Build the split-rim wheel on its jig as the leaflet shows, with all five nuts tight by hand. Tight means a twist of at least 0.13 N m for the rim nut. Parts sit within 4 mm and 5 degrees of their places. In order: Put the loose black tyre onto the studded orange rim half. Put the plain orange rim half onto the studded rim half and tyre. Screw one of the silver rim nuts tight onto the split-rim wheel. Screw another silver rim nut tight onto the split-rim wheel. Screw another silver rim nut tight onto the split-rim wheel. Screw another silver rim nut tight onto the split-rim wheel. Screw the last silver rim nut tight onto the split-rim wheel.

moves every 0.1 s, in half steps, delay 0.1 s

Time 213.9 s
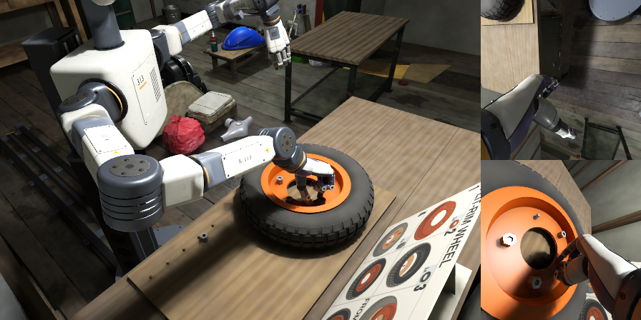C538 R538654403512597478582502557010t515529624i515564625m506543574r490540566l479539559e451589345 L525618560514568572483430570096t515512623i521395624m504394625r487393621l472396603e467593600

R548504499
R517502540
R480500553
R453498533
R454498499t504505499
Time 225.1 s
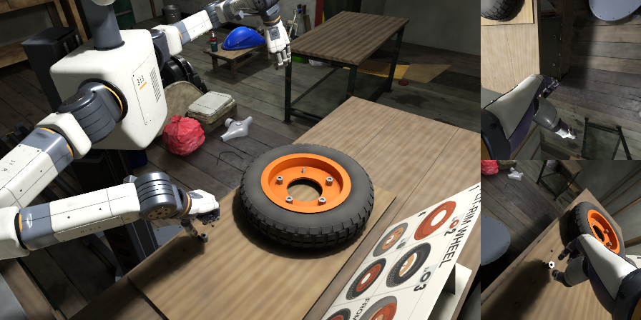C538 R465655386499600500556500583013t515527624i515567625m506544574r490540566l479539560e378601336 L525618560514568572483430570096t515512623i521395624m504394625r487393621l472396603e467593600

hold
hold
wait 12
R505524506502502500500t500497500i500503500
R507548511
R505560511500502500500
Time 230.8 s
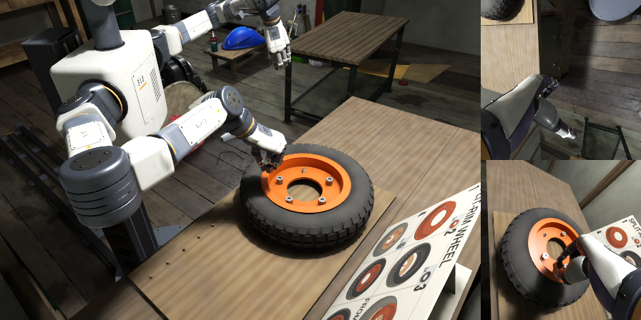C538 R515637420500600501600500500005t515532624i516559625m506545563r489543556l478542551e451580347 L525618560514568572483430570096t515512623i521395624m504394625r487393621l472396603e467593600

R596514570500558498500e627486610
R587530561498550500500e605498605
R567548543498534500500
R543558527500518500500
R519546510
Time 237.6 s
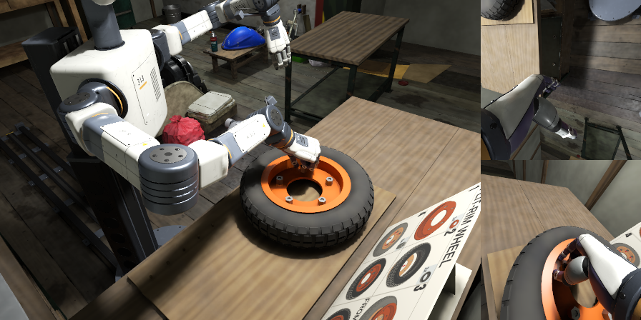C538 R533653437503596527600498498010t515529625i515565625m507543574r490540566l479539559e463591354 L525618560514568572483430570096t515512623i521395624m504394625r487393621l472396603e467593600

R518498446t499500500
R539500473i500493499
R537500524
R517502560i500499500
R482500554e523498522
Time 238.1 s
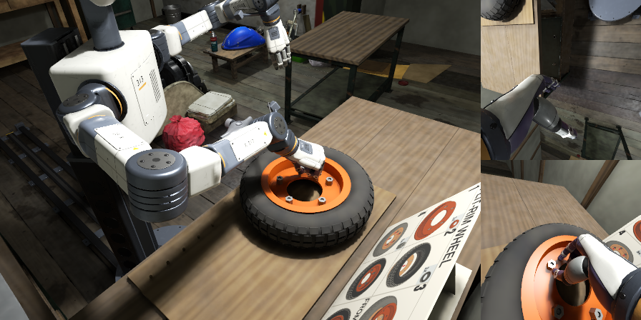C538 R538653432503596527600498497012t510527625i515564626m507543574r490540566l479539559e464591355 L525618560514568572483430570096t515512623i521395624m504394625r487393621l472396603e467593600

R461500527t509505500e498494498
R465500476t504504499
R484500443t501501500
R516502448
R537504474
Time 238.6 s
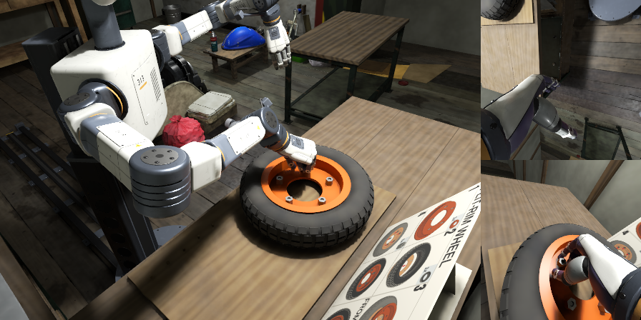C538 R533653431503596527600497498012t516529625i515569626m507543574r490540566l478539559e459591351 L525618560514568572483430570096t515512623i521395624m504394625r487393621l472396603e467593600

R535500524
R515500559e543496539
R480500555
R461500527t507506499
R465502476
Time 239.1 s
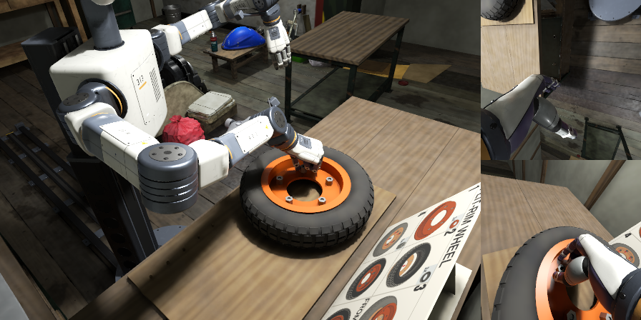C538 R537653437503596527600498498012t513526625i515565626m507543574r490540566l478539559e465590356 L525618560514568572483430570096t515512623i521395624m504394625r487393621l472396603e467592600

R486500443t500501500
R518500448
R539502471
R535500524e534494530
R517500558
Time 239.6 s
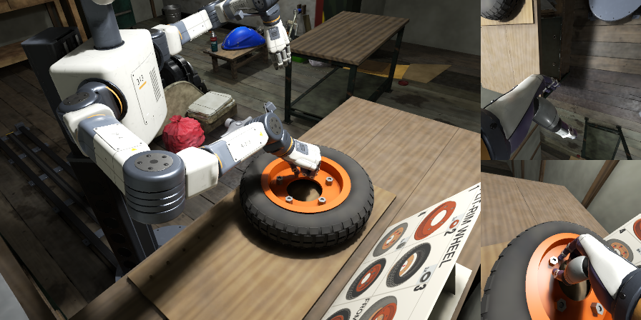C538 R537653429503596527600498497009t515529625i515565626m507543574r490540566l478539559e462591353 L525618560514568572483430570096t515512623i521395624m504394625r487393621l472396603e467593600

R484500554t502500500
R463500524t508506499
R463502474
R479500442t500501500
R506500447e473494479
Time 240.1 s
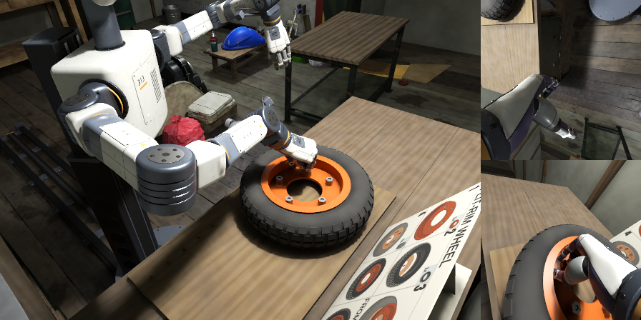C538 R533653436503596527600497498009t516529624i515565626m507543574r490540566l478539559e462591354 L525618560514568572483430570096t515512623i521395624m504394625r487393621l472396603e467593600

R519502470
R517498494
hold
hold
hold
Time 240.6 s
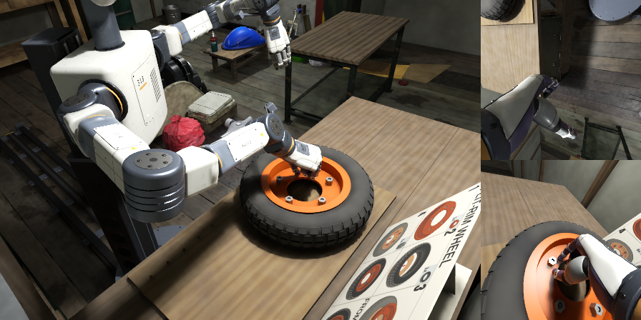C538 R535653429503596527600498498010t515529625i515565626m507543574r490540566l478539559e459590351 L525618560514568572483430570096t515512623i521395624m504394625r487393621l472396603e467593600

hold
hold
hold
hold
R502500500
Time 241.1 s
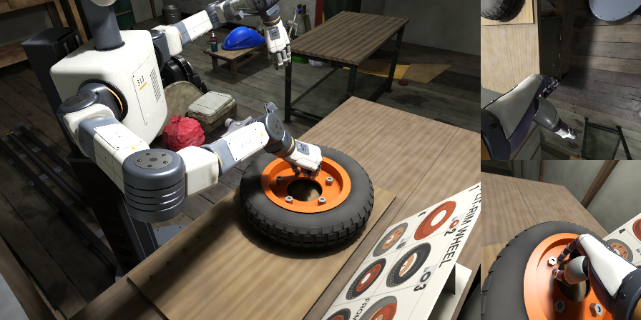C538 R535653429503596527600498498010t515529625i515565626m507543574r490540566l478539559e459590351 L525618560514568572483430570096t515512623i521395624m504394625r487393621l472396603e467593600

R512500499
R521502506
R520502532
R506502556
R480500551
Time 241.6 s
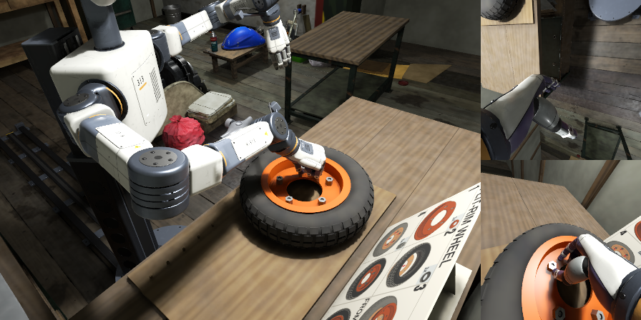C538 R538653432503596526600498497012t510526625i515565626m507543574r490540566l478539559e464591355 L525618560514568572483430570096t515512623i521395624m504394625r487393621l472396603e467593600

R461500527t508505500e498498498
R467500476t504504499
R485500441t501501500
R516502446
R536504476
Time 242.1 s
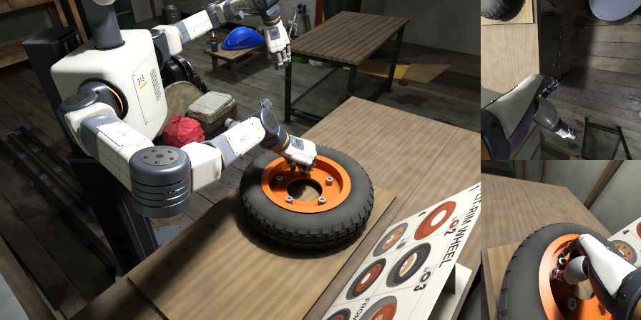C538 R533653433503596527600497498012t516529624i515570627m507543574r490540566l478539559e460591352 L525618561514568572483430570096t515512623i521395624m504394625r487393621l472396603e467593600

R535500526
R517500558e543496539
R482498552
R460500523
R463502474t501502499
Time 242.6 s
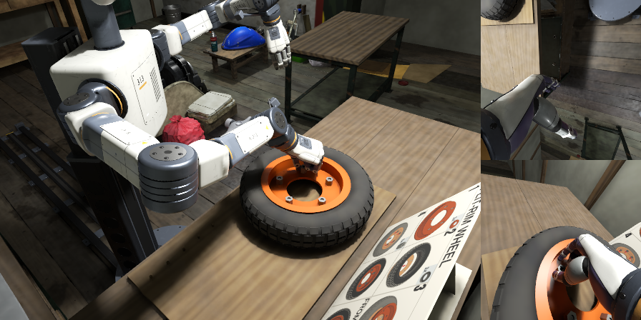C538 R536653437503596526600498498011t515528625i515565626m507543574r490540566l478539559e464591355 L525618560514568572483430570096t515512623i521395624m504394625r487393621l472396603e467593600

R486500443
R520500447
R539500473e507492507
R535498524
R515500559
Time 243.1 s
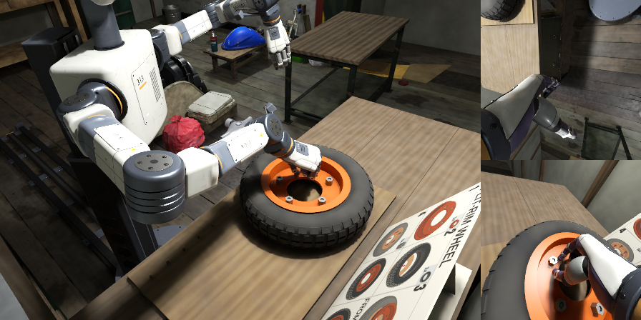C538 R537653429503596527600497498010t515529624i515565626m507543574r490540566l479539559e462590353 L525618560514568572483430570096t515512623i521395624m504394625r487393621l472396603e467593600

R482500552
R463500526t508505500
R467500474
R486500443t501501500e458494463
R518500448t499500500e480492484
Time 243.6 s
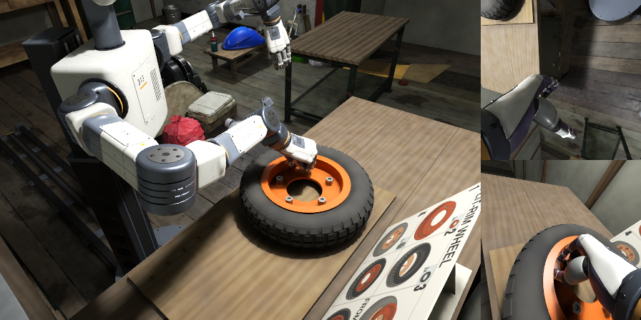C538 R533653436503596527600498498010t516529624i515565626m507543574r490540566l479539559e462591354 L525618560514568572483430570096t515512623i521395624m504394625r487393621l472396603e467593600

R538502478
R535500528
R515502559
R482500552
R461500525t509506500e498498498
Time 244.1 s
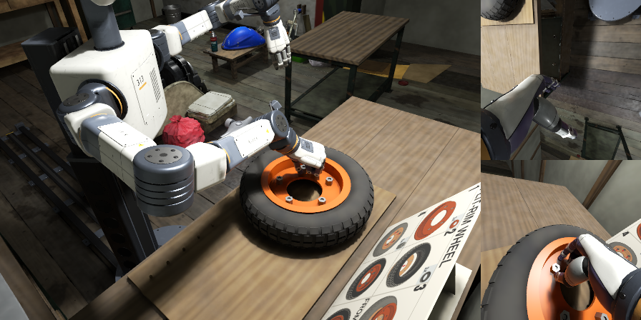C538 R538654433503596527600498498015t508523624i515565626m507543574r490540566l479539559e464590355 L525618560514568572483430570096t515512623i521395624m504394625r487393621l472396603e467593600

R465500472t503504500
R483500442t501501500
R518502446t499500500
R537504476
R535502528
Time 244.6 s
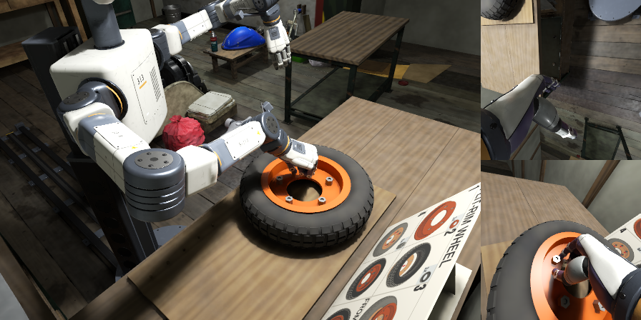C538 R534654429503596527600497498011t516529624i515566626m507543574r490540566l478539559e459590351 L525618560514568572483430570096t515512623i521395624m504394625r487393621l472396603e467592600

R513502561e541498538
R482498552e523492522
R460502523t505504500e498498498
R465500474
R483502442
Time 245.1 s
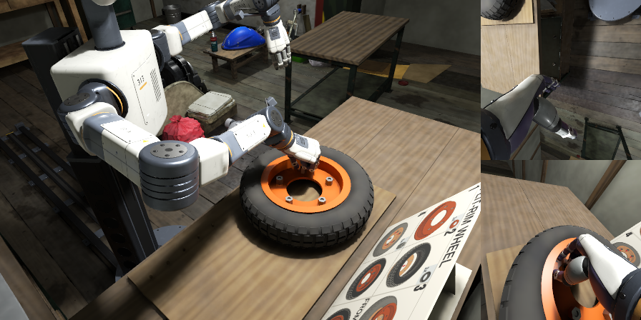C538 R535654437503596526600498498011t514528625i515565626m507543574r490540566l478539559e464590356 L525618560514568572483430570096t515512623i521395624m504394625r487393621l472396603e467593600

R518502446
R539502473
R537500526
R517500558e541494538
R482500554
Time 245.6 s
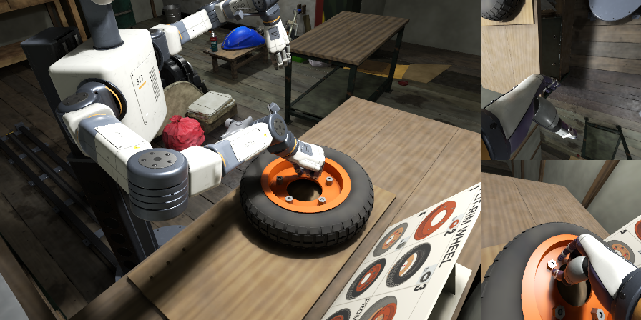C538 R538654430503596527600498498011t514528625i515565626m507543574r490540566l478539559e462591353 L525618560514568572483430570096t515512623i521395624m504394625r487393621l472396603e467592600

R460502523
R463500472
R483498442
R518500448
R539502475
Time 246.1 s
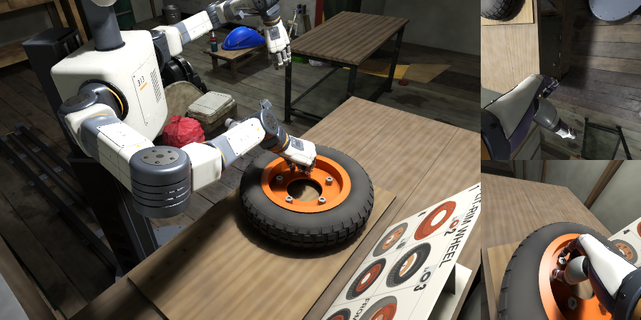C538 R533654433503596527600497498013t515529625i515571627m507543574r490540566l478539559e461590352 L525618560514568572483430570096t515512623i521395624m504394625r487393621l472396603e467593600

R537500526e536494532
R519500558
R493500547
R480502518500498500500
R485502488500484500500
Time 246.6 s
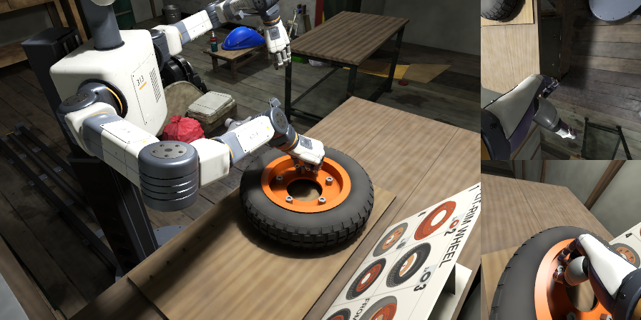C538 R538654436503596527600498498013t513526625i515564626m507543574r490540566l478539559e465590356 L525618560514568572483430570096t515512623i521395624m504394625r487393621l472396603e467593600

R492500481500468500500
R500498484500458500500
R501498492500458500500e489486491
R504498496500472500500e493488495
hold
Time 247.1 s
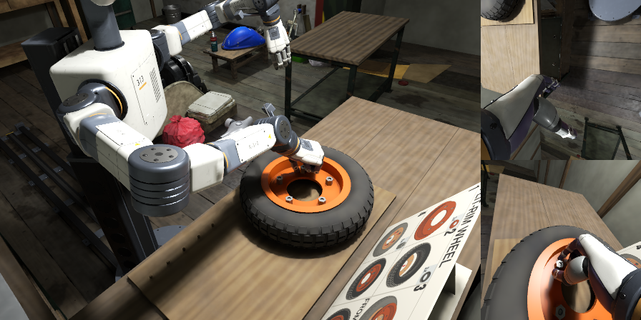C538 R535654434495596526597498525010t515529625i515564626m507543574r490540566l478539559e461588353 L525618560514568572483430570096t515512623i521395624m504394625r487393621l472396603e467593600

hold
hold
hold
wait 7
R498500502t500504500i500496500
Rt499505500i500495500
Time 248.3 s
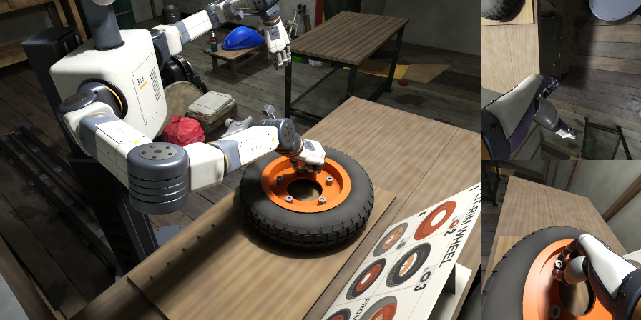C538 R535654433495596526596498527010t515529625i515564626m507543574r490540566l478539559e461588353 L525618560514568572483430570096t515512623i521395624m504394625r487393621l472396603e467593600

R498500502t500505500i501494500
R498500502500502500500t500506500i500499500
R498500502500516498500t502516495i503483494m500500499r500500499l500500499
R498500500500532498500t504531486i506468484m500500497r500500497l500500497
R498500500502540500500t506541476i509458474l501500497
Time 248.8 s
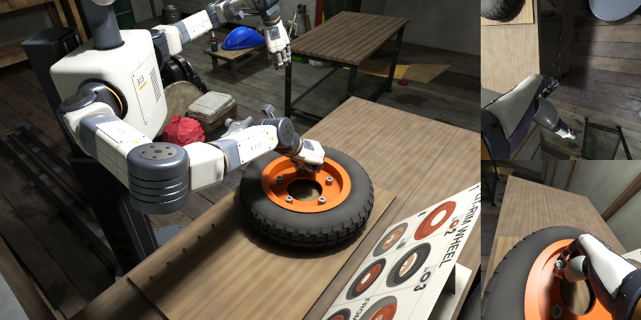C538 R535654434497596526598498521003t515534625i516561626m507543574r490540565l478539559e461588353 L525618560514568572483430570096t515512623i521395624m504394625r487393621l472396603e467593600

R498500500502542500500m500500497r500500497
R498498500500542500500t507541477i509458474m500500497r500500497l501501498
R498498500498544500500m500500497l501501498e518500516
R498498500500542500500t509540478m500500497r500500497l500500498
R498498498500542500500m500500497l500500498
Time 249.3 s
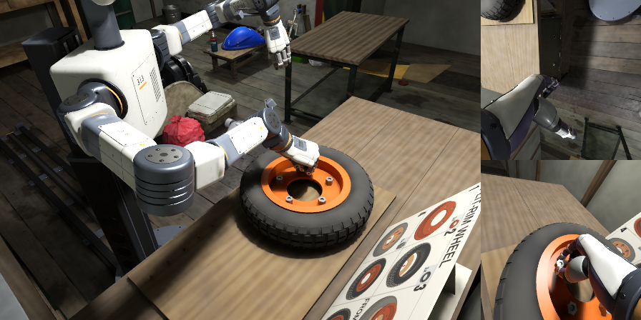C538 R535654434506596526599498485001t512536624i516560626m507543569r490540561l479540555e465590356 L525618560514568572483430570096t515512623i521395624m504394625r487393621l472396603e467593600

R498498498500542500500t511540477m500500497r500501497l500500498
R498498498498544500500
R498498500498542500500m500500497l500501498e527496529
R498498500500542500500
R498498498500542500500t512539478m500501498r500501499
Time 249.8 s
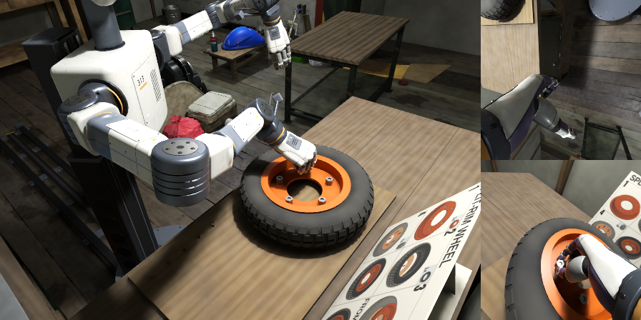C538 R535654434515596522587497452001t511536623i516561626m507544564r490541557l478541552e471591363 L525618560514568572483430570096t515512623i521395624m504394625r487393621l472396603e467593600

R496498498500542500500
R496498498498542500500e529498539
R496498498498540502500t515539478m500501500r499501499l500501500
R496498498498528502500
hold
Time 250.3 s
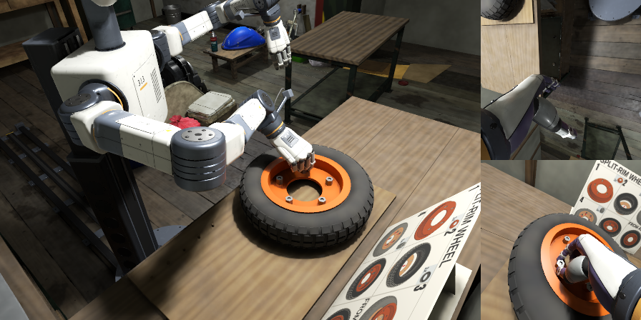C538 R535654434522596516566498425001t509537623i517560626m507545563r490542556l478542551e477592371 L525618560514568572483430570096t515512623i521395624m504394625r487393621l472396603e467593600

Rt517539478i508459475r500501500
R496498496500500500500
Rt518539477
hold
hold
Rt519539477
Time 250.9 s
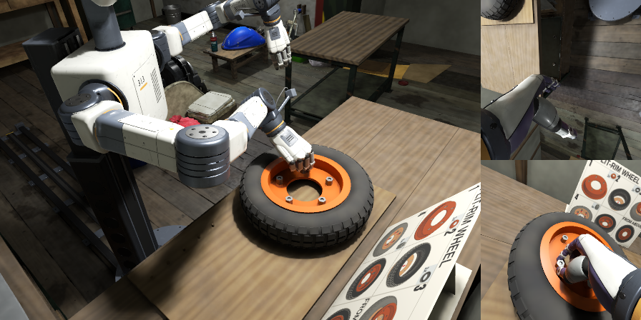C538 R535654434522596515564497423001t509537623i517561626m507545563r490543556l478542551e477592371 L525618560514568572483430570096t515512623i521395624m504394625r487393621l472396603e467593600

hold
hold
Rt520539477i509459475
hold
hold
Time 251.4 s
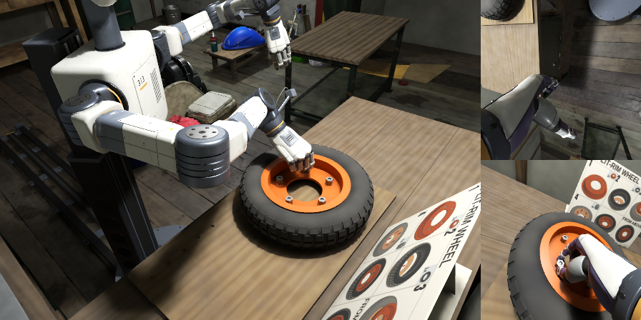C538 R535654434522596515564497423001t511537623i516561626m507545563r490543556l478542551e477592371 L525618560514568572483430570096t515512623i521395624m504394625r487393621l472396603e467593600

hold
hold
R498500500500500500500
hold
hold
hold
R500500500500500500500
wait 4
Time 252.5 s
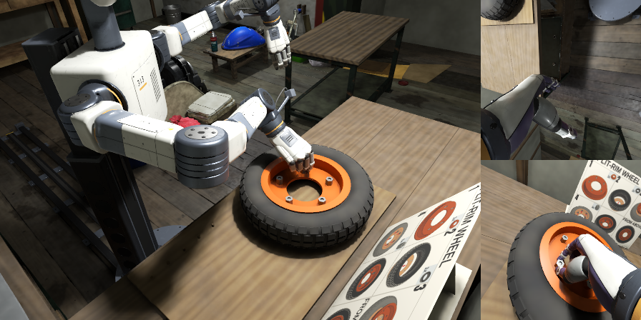C538 R535654434522596515565497424001t511536623i516561626m507545563r490543556l478542551e477592371 L525618560514568572483430570096t515512623i521395624m504394625r487393621l472396603e467593600

R498498498500494502500t511522491i503477491
R498496496500486502500t500499500i500499500
R498496496500480500500t500498500i500502500
R498496498500478500500t500497500i500504500
R498496500500480500500t501493500i500507500m500500502r500499502l500499501
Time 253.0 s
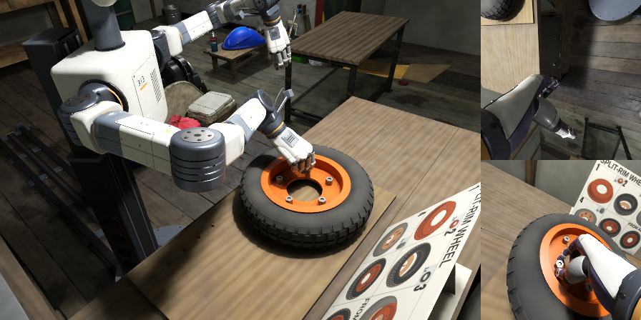C538 R535653433520596517572497431006t511533624i515563626m507545563r490543556l478542551e475592368 L525618560514568572483430570096t515512623i521395624m504394625r487393621l472396603e467593600

R500494500500484500500t503493500i500506499m500498506r500498504l501498505
R502492500500486500500t503496500i500501499m500499504r500499503l500499503
R502488500500488500500t503499501m499499507r500499506l501498503
R500480498500490500500i500498500m499500506l501498503
R500472498500492500500m500500502r500499505
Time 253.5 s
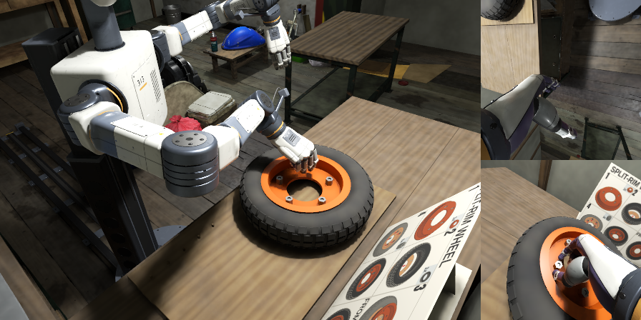C538 R535651433518596520581497441013t514527625i515567625m506543571r490540563l479539556e472590364 L525618560514568572483430570096t515512623i521395624m504394625r487393621l472396603e467593600

R500462496496496504500m500500502r500500502e493468495
R502452496491498509500m500500502r500500502l500500502
R504444502483500514500r500500501
R505446507478500519500
R505454509478500519500l500501501
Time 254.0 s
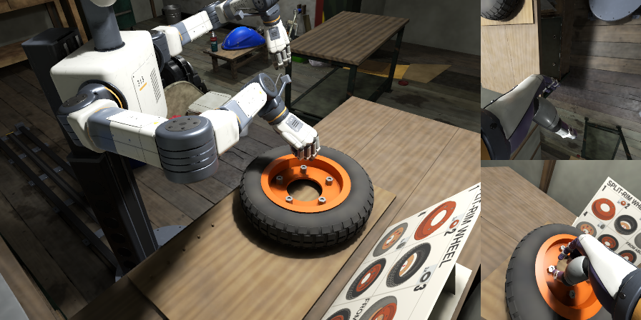C538 R535639433509599511582499443013t515527625i515567625m506543574r490540566l479538559e474581368 L525618560514568572483430570096t515512623i521395624m504394625r487393621l472396603e468593600

R503464508482500516500
R500476504487500510500
R500484502493500505500
R498492500496500502500
R500498500
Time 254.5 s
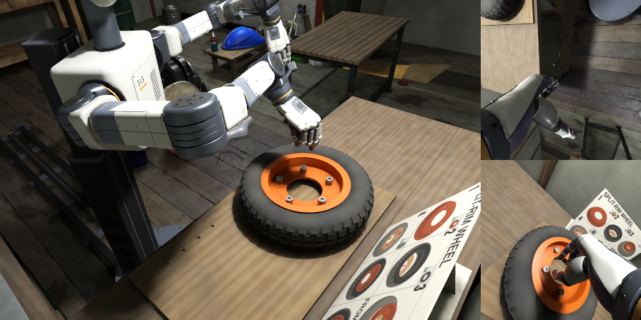C538 R535633434501600501582500443013t515527625i515567625m506543574r490540566l478539560e476577374 L525618560514568572483430570096t515512623i521395624m504394625r487393621l472396603e467593600

hold
hold
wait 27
R495514474500508500500t500504499i499499500
R490528447500518500500t500506499i500496500e485508474
R483544421500524500500t500506500e475516457
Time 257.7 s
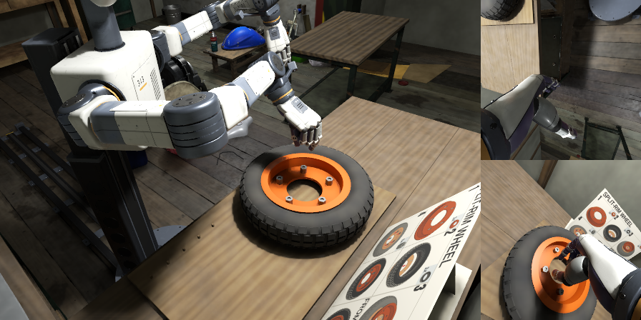C538 R535635431501600501580500441011t515529624i515566625m506543574r490540566l478539560e475578371 L525618560514568572483430570096t515512623i521395624m504394625r487393621l472396603e467593600

R480550414500526500500i500495500e473522455
R481554426500524502500t500503500i500496500e475528459
R486552445500518500500t500504500i500496500e483526472
R488552469t500505500i500495500
R490552481500504500500t500504500i501495500
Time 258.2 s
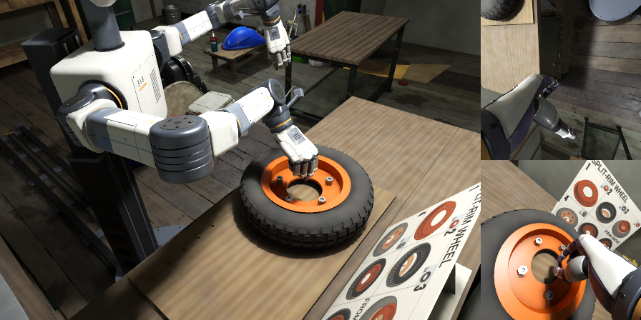C538 R531647414501600501568500427001t515536624i516560625m506543574r490540566l478539560e470584362 L525618560514568572483430570096t515512623i521395624m504394625r487393621l472396603e467593600

R489550489t500505500i501495500
R491544489t500505500i501495500
R489530489i500495500
R489514489t501506498i501494498l501500499
R489504491t502520492i503480491m500500498r500500498l501500498
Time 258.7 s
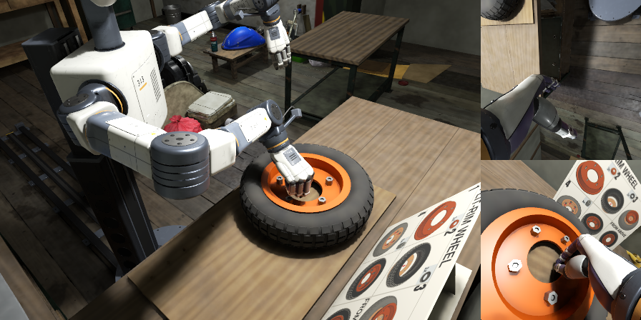C538 R528657411501600501567500426000t515541625i516554626m506543574r490540566l478539560e469589360 L525618560514568572483430570096t515512623i521395624m504394625r487393621l472396603e467593600

R489500491t504534482i507467481m500500497r500500497l501500497
R487500489t506542474i508460472m500500497r500500497
R489500489m500500497r500500497l500500497
R487500489t512534478i506467476m500500497r500500497
Rt507514491i501498499m501500497r500500497l500500498
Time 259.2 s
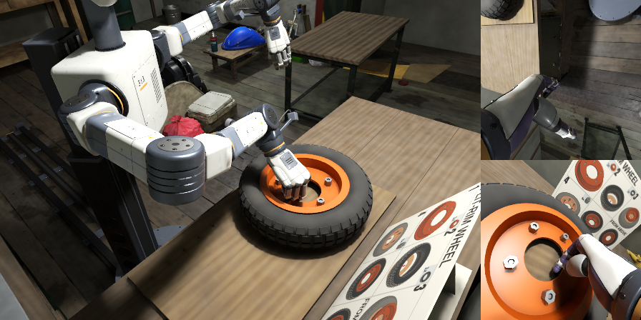C538 R526658409501600501568500426000t513566613i522522608m506545570r490540563l479539556e467589358 L525618560514568572483430570096t515512623i521395624m504394625r487393621l472396603e467593600

Rt505505498i499503504m501500497r500500497l501501498
Ri499501502m501500497r500501497l501501498
Rt504507496i500499500m501500498r500501497l500501498
Rt503507495i500498499l500501498
Ri501497497m500499498r500501498
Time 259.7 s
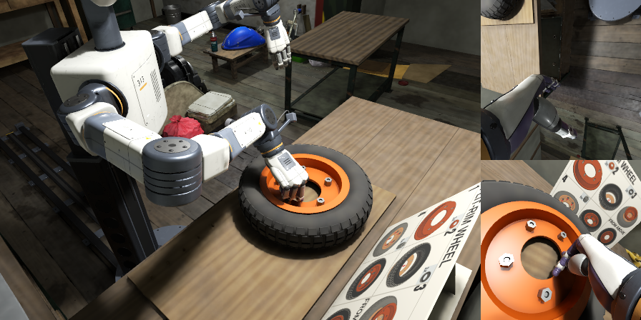C538 R525658408501600501567500426000t516572610i522522610m506548566r490541557l479540553e466589358 L525618560514568572483430570096t515512623i521395624m504394625r487393621l472396603e467593600

Rl500501499
Rr499502499
Ri500499499
Rm501498500
hold
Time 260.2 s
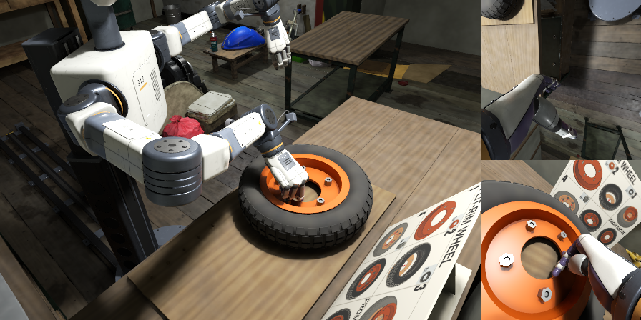C538 R525658408501600501567500426000t515572610i523521607m505550566r490543556l479542551e466589358 L525618560514568572483430570096t515512623i521395624m504394625r487393621l472396603e467593600

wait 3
R511498509e509490511
R520494516e519490522
R520474518
R514452515
R509428509
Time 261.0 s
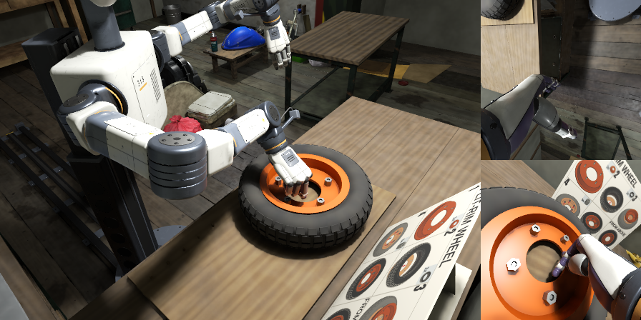C538 R528655411501600501567500426000t515571610i523521607m505550566r490543556l479542551e469586361 L525618560514568572483430570096t515512623i521395624m504394625r487393621l472396603e467593600

R507418507
R507426505
R505442506e496468504
R504462504
R502474502
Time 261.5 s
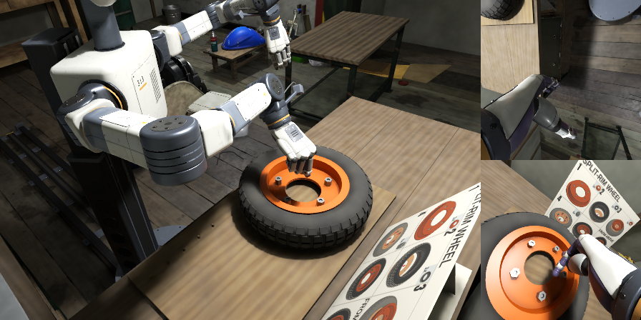C538 R530638413501600501568500426000t515571610i523521607m505550566r490543556l479542551e468578362 L525618560514568572483430570096t515512623i521395624m504394625r487393621l472396603e467593600

hold
R500496500
hold
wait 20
R498474498t505506496m501498500
R491448495500496500500t502493505i497515511m501497502r500499502l500500501
